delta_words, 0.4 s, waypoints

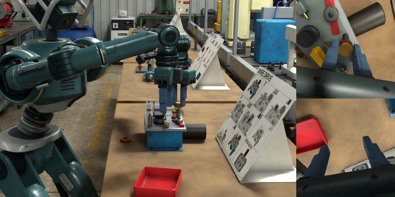R 55 358 1417, 0 100 0, 26 0 97, 61. L 110 415 1685, 1 100 1, 79 0 -62, 25. Base. Camera 554, 0 23 97, 100 -1 0

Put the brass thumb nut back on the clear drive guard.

R right 0 L left 1 down 3 cw 53 close 25 B500500500
